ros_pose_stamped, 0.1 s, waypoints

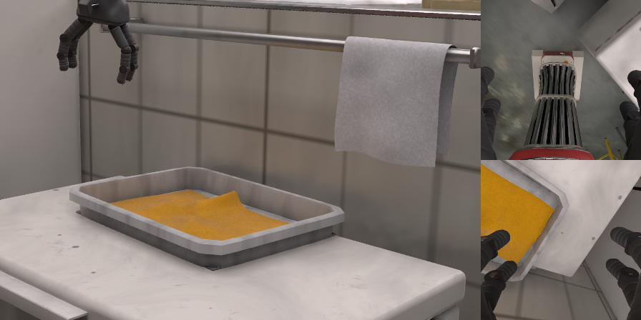R 451 -503 287, 9 14 -99, 27 95 16, 99, tips 18 -58 147, 18 57 147, -18 57 147, -18 -57 147. L 471 -21 323, 0 0 -100, 0 -100 0, 126, tips 18 74 147, 18 -74 147, -18 -74 147, -18 74 147. Camera -1071 -711 455, 97 -4 -22, -4 -100 2
right_pose: {position: {x: 0.4507, y: -0.5028, z: 0.2868}, orientation: {x: 0.140, y: 0.987, z: 0.075, w: 0.034}}
right_gripper: {position: 0.0990}
right_thumb: {thumb_x: 0.0184, thumb_y: -0.0579, thumb_z: 0.1470}
right_index: {index_x: 0.0184, index_y: 0.0571, index_z: 0.1470}
right_middle: {middle_x: -0.0184, middle_y: 0.0571, middle_z: 0.1470}
right_ring: {ring_x: -0.0184, ring_y: -0.0571, ring_z: 0.1470}
left_pose: {position: {x: 0.4705, y: -0.0212, z: 0.3231}, orientation: {x: 1.000, y: 0.000, z: -0.001, w: 0.000}}
left_gripper: {position: 0.1261}
left_thumb: {thumb_x: 0.0184, thumb_y: 0.0740, thumb_z: 0.1466}
left_index: {index_x: 0.0184, index_y: -0.0740, index_z: 0.1466}
left_middle: {middle_x: -0.0184, middle_y: -0.0740, middle_z: 0.1466}
left_ring: {ring_x: -0.0184, ring_y: 0.0741, ring_z: 0.1465}

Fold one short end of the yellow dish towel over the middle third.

right_pose: {position: {x: 0.4643, y: -0.5347, z: 0.2700}, orientation: {x: 0.228, y: 0.965, z: 0.120, w: 0.054}}
right_gripper: {position: 0.0796}
right_thumb: {thumb_x: 0.0184, thumb_y: -0.0503, thumb_z: 0.1470}
right_index: {index_x: 0.0184, index_y: 0.0429, index_z: 0.1470}
right_middle: {middle_x: -0.0184, middle_y: 0.0429, middle_z: 0.1470}
right_ring: {ring_x: -0.0184, ring_y: -0.0428, ring_z: 0.1470}
left_pose: {position: {x: 0.4711, y: -0.0215, z: 0.3235}, orientation: {x: 1.000, y: 0.000, z: -0.001, w: 0.000}}
